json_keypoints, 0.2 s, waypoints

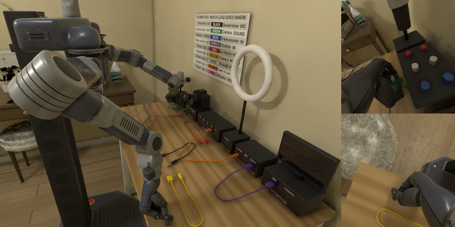R 252 -495 26, 61 -35 -71, -77 -3 -64, 0, tips 30 55 118, 19 39 121, 6 45 63, -10 43 56, -22 42 51. L 550 312 29, 30 0 -95, 15 -99 5, 1, tips 17 -35 106, 19 -56 107, 7 -45 62, -11 -43 56, -22 -42 51. Base. Camera 131 -900 567, 27 87 -43, 96 -29 0
{"right": {"points": [178.5, -452.3, 110.9, 259.3, -494.6, 32.2, 243.9, -495.2, 19.3], "thumb": [29.9, 55.2, 118.2], "index": [18.8, 39.2, 120.6], "middle": [6.4, 44.9, 62.9], "ring": [-10.1, 42.9, 56.1], "little": [-21.8, 41.6, 50.7]}, "left": {"points": [513.4, 312.1, 143.4, 551.1, 301.5, 29.5, 547.9, 322.3, 28.4], "thumb": [17.1, -34.5, 106.0], "index": [18.7, -56.0, 107.5], "middle": [6.7, -45.1, 62.3], "ring": [-10.5, -42.9, 56.0], "little": [-21.9, -42.2, 51.1]}, "base": [0.0, 0.0, 0.000]}

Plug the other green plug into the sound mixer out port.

{"right": {"points": [178.5, -452.3, 110.8, 259.2, -494.6, 32.1, 243.9, -495.2, 19.3], "thumb": [21.6, 77.1, 104.8], "index": [24.5, 14.5, 102.5], "middle": [6.3, 44.7, 63.1], "ring": [-10.7, 43.0, 55.4], "little": [-21.1, 41.8, 51.3]}, "left": {"points": [514.2, 312.5, 143.0, 552.0, 302.3, 29.1, 548.9, 322.5, 28.1], "thumb": [19.2, -44.9, 101.0], "index": [20.1, -45.5, 101.7], "middle": [6.7, -45.1, 62.2], "ring": [-10.7, -43.1, 55.6], "little": [-21.5, -42.2, 51.1]}, "base": [0.1, 0.0, 0.000]}
